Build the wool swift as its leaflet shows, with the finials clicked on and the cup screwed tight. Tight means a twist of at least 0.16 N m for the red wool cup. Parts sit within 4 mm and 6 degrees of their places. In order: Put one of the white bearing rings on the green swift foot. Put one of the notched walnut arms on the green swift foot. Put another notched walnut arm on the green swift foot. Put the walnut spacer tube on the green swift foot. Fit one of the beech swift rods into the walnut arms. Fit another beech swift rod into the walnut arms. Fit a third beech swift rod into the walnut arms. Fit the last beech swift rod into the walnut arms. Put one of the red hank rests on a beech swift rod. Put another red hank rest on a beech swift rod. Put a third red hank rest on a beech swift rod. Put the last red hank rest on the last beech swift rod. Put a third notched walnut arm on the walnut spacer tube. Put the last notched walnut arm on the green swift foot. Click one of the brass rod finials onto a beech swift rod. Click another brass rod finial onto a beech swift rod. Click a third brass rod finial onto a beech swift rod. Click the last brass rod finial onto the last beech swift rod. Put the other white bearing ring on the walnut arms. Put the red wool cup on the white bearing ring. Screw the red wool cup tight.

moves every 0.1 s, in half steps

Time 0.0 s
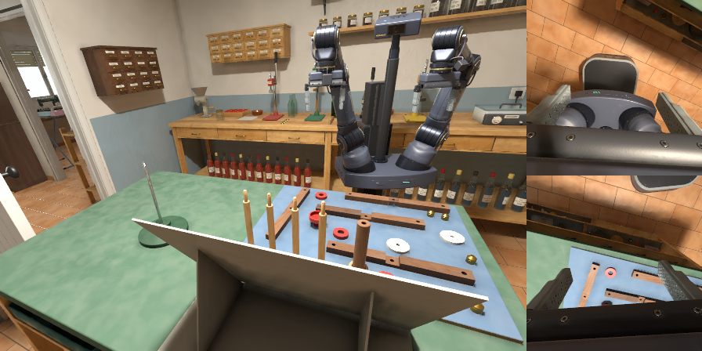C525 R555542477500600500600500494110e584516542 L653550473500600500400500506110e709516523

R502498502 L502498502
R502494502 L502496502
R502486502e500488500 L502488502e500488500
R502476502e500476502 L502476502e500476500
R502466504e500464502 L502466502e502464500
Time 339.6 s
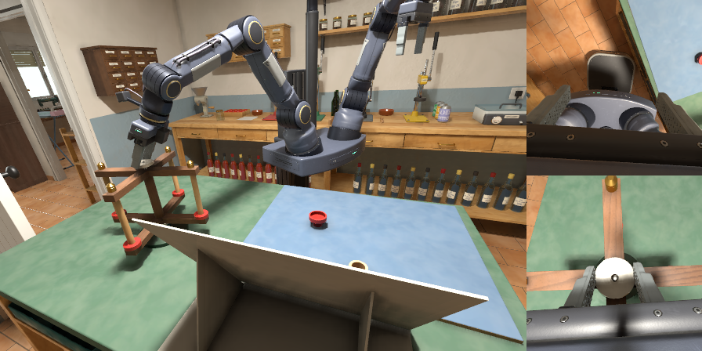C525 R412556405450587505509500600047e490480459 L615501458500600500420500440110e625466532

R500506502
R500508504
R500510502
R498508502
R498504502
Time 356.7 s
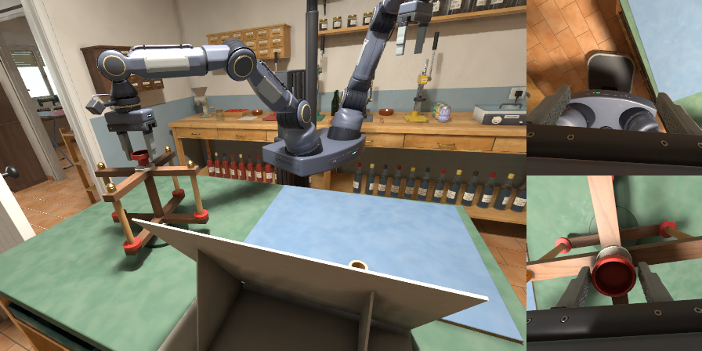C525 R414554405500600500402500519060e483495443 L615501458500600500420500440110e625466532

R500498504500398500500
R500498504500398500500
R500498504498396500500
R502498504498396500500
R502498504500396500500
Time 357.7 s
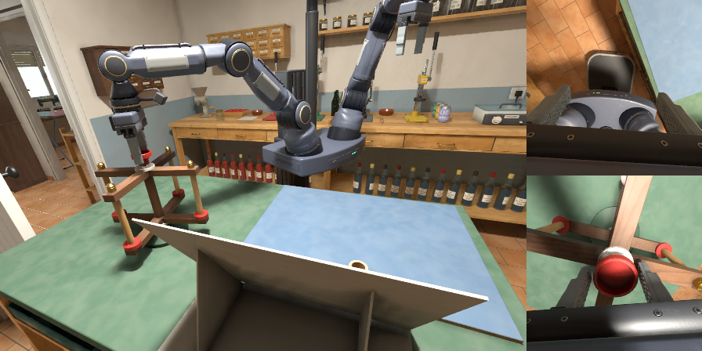C525 R414554405500600500531500405060e480494448 L615501458500600500420500440110e625466532

R502498502500398500500
R500498502500398502500
R500498504500396502500
R500498504500396500500
R500498504500394500500
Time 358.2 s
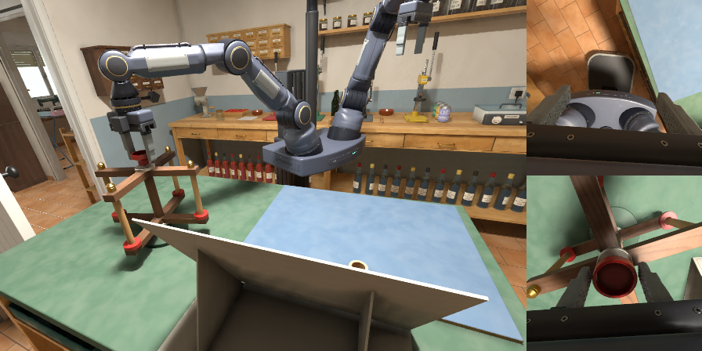C525 R414554405500600500593500464060e479493450 L615501458500600500420500440110e625466532

R500498502500396500500
R502498502500396500500
R502498502500394500500
R500498504500394500500
R500496504498398500500
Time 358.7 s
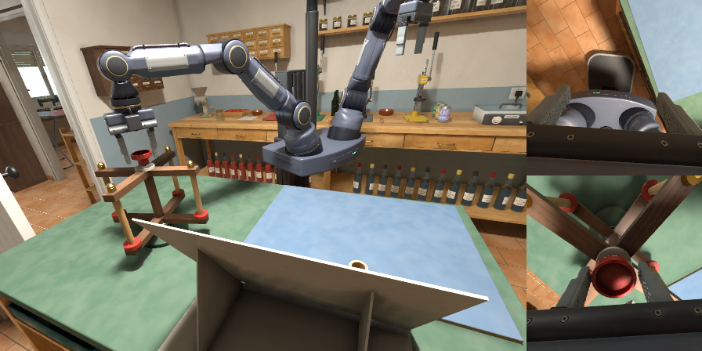C525 R414554405500600500581500558060e477493452 L615501458500600500420500440110e625466532

R500498504498398500500
R500498504500396500500
R502498502500394500500
R500498502500398502500
R500498504500402502500
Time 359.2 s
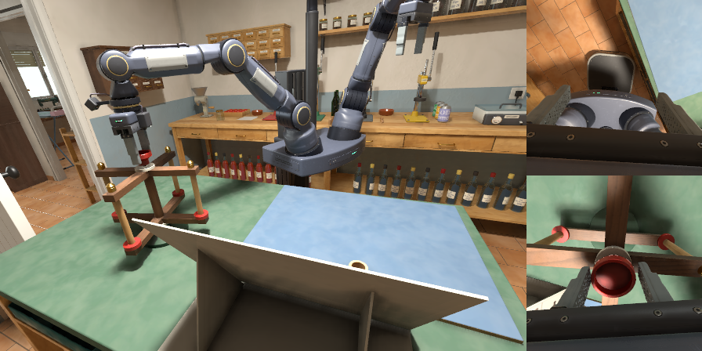C525 R414554405500600500496500600060e476493454 L615501458500600500420500440110e625466532

R500498502500442500500
R500498502498480500500
hold
R502498504500500500460
R502498504500500500460
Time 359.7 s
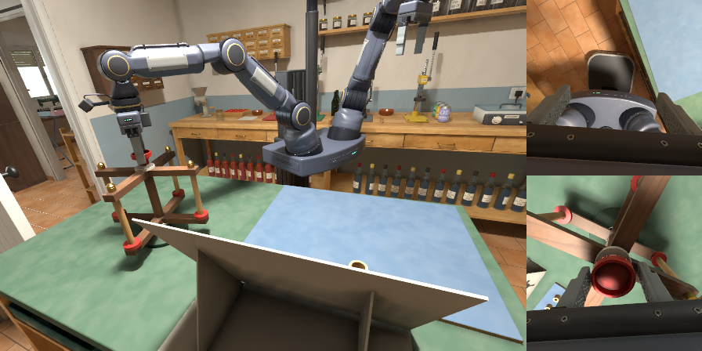C525 R414554405499600500461500592060e476493455 L615501458500600500420500440110e625466532

R500498502500500500460
hold
R500498504500500500460
R500498506500500500490
R500498506500508500490
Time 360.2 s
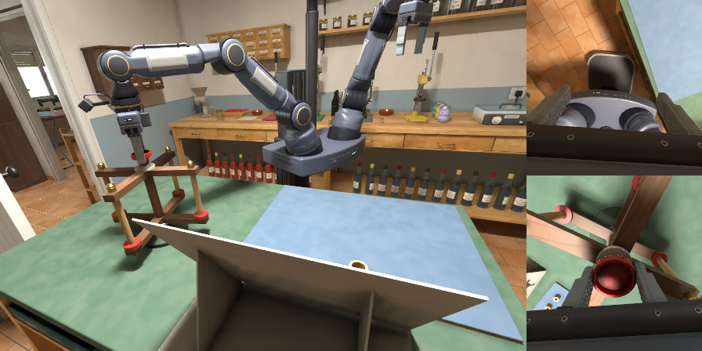C525 R414554405500600499461500592051e476493455 L615501458500600500420500439110e625466532

R500498504500544500490
R500498504500584500500
R500498504500602500500
R500498504500604498500
R500498504500604498500
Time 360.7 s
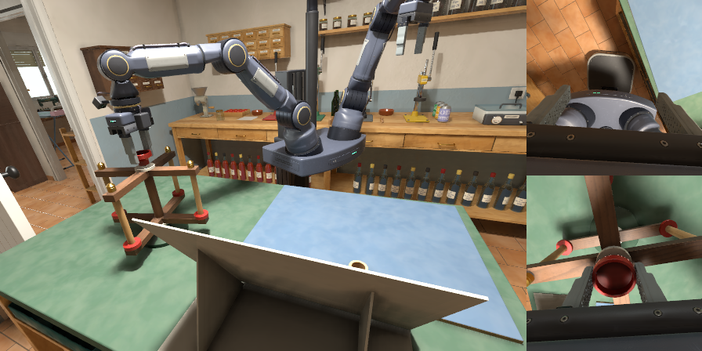C525 R414554405500600500531500595050e477493453 L615501458500600500420500440110e625466532

R500498504500604500500
R500498504500606500500
R500498504500604500500
R500498504500604500500
R500498504500604500500
